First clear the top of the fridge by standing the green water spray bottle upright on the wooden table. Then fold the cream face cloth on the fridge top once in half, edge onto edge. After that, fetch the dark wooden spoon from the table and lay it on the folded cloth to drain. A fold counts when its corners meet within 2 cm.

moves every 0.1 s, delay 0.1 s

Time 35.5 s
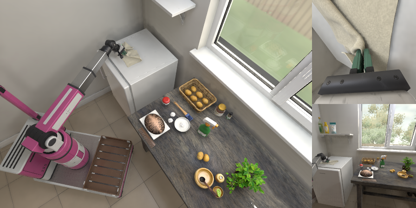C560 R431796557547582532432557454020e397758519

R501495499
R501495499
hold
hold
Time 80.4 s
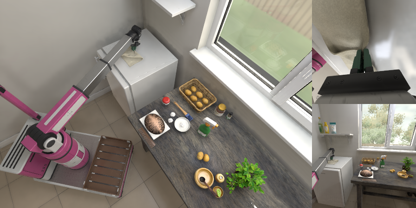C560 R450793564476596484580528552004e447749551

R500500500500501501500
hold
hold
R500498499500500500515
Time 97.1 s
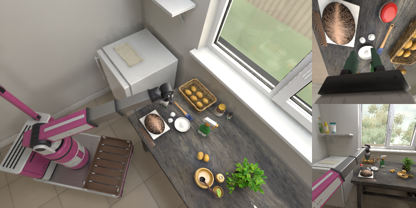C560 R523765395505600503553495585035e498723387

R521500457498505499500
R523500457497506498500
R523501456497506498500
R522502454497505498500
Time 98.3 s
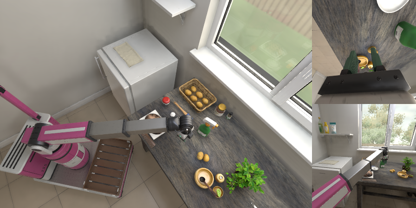C560 R551769337511599490571499570035e523728340

R523504455497505498500
R523504455497505498500
R523505456497504499500
R522507457497504498500
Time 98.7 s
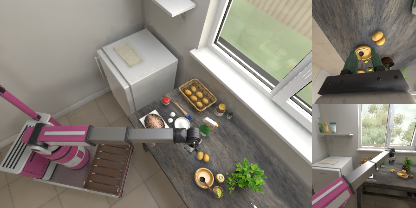C560 R560771320513598486576500565035e530729329

R522509456497504498500
R522511457497504498500
R522514457498504498500
R521516457498504498500
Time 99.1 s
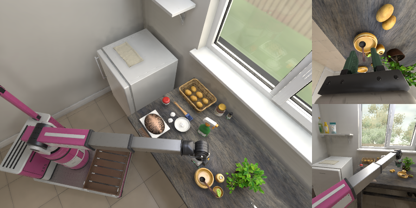C560 R571777298514597480580500560035e541735310

R521515459497504498500
R520514463497504498500
R517513469498503499500
R514512472498502499500
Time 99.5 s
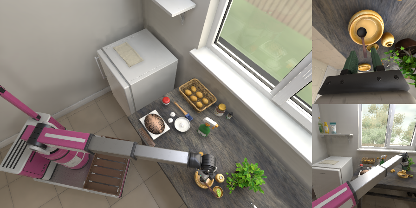C560 R580784281515596476584500555035e549742297

R512510477498502499500
R510509480498502499500
R508508483
R506506486499501499500
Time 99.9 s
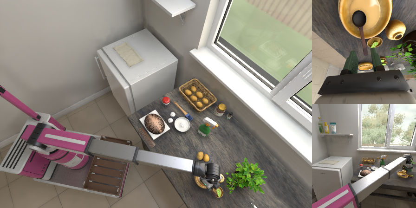C560 R584788272516595474585500553035e553745291

R504503491
R502501495
R501500498
R501499500
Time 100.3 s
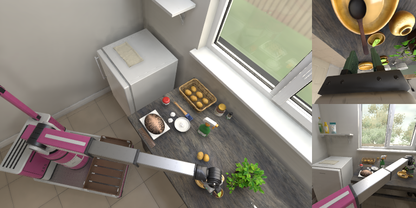C560 R586790268516595473585500552035e554747287

hold
hold
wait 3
R500500501
hold
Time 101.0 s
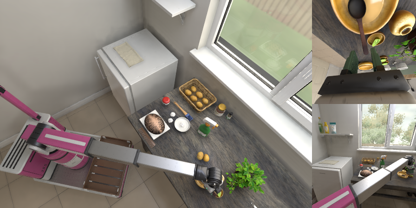C560 R586790268516595473585500552035e554747287

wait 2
R500500500
R500502499500500500503
R501506498
R502509497
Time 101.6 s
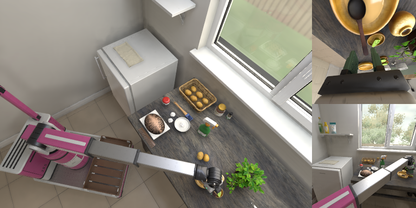C560 R586791268517595473585500552035e554749287

R502510497500500500496
R502510496
R502511496
R503512496500500500496
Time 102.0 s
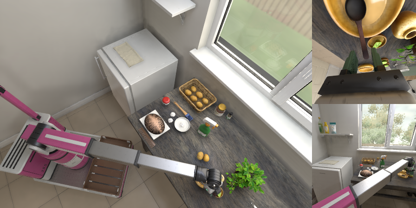C560 R587796266517595473585500552034e555753286

R503511497
R502509497
R501506498
R500503499
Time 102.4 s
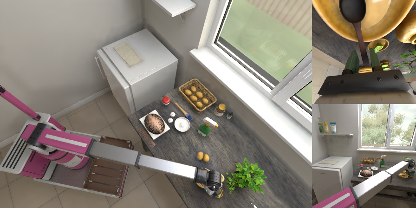C560 R588800265517595473585500552030e556757285

R500501499
hold
hold
hold
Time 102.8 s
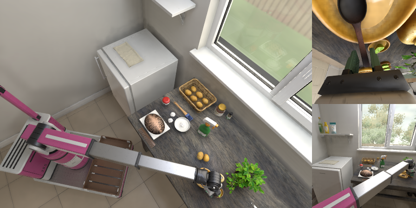C560 R588802265517595473585500552030e556758284

R500499500500500500497
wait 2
R500499500500500500497
hold
R500499500500500500497
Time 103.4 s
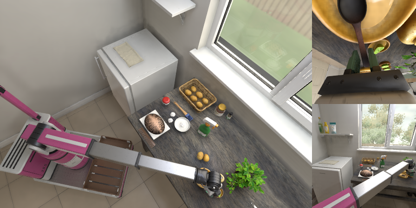C560 R588802265517595473585500552024e556758284

hold
R500499500500500500497
hold
R500499500500500500497
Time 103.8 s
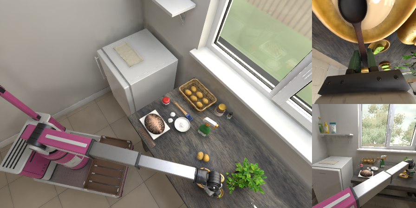C560 R588802265517595473585500552018e556758284

hold
R500499500500500500497
hold
R500499500500500500497
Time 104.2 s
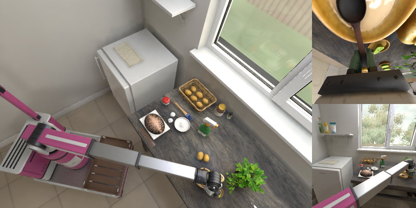C560 R588802265517595473585500552015e556758284

hold
R500499500500500500497
hold
hold
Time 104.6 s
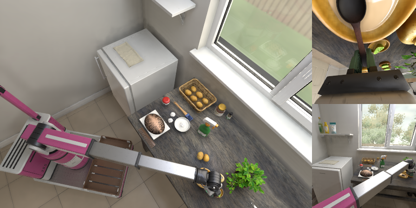C560 R588802265517595473585500552015e556758284

R500498500
R500496500
R500492500501500500500
R501489500501500501500
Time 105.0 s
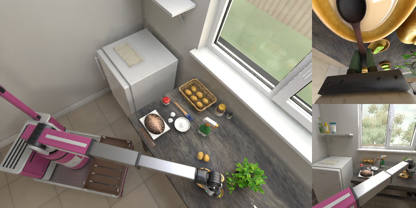C560 R588801265517595473585500552015e556757284

R500487500502500501500
R500485500502500501500
R499485501503500502500
R498486503503500502500
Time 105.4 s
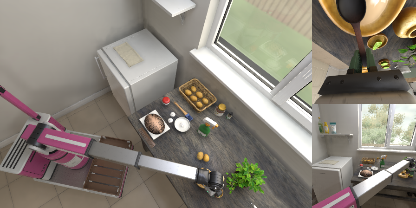C560 R588796265515596475585500552015e557752283

R497487504504500503500
R496487506505500503500
R496486507505500503500
R496486508506500503500
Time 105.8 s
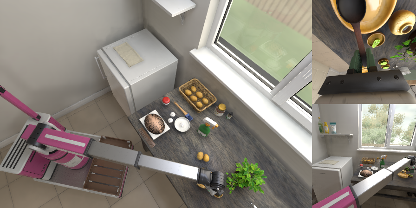C560 R587790267512597481585500552015e558746282

R496489508506500504500
R495491507505500504500
R496493505504500502500
R498496503503500501500
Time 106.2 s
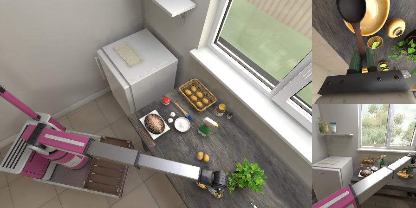C560 R585785270506599489585500552015e558741282

R499498502
hold
hold
hold
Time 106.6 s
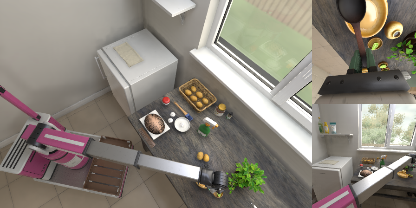C560 R585785271505599491585500552015e558740282

R499498502
R497497506
R494495512501500501500
R491493518502500501500
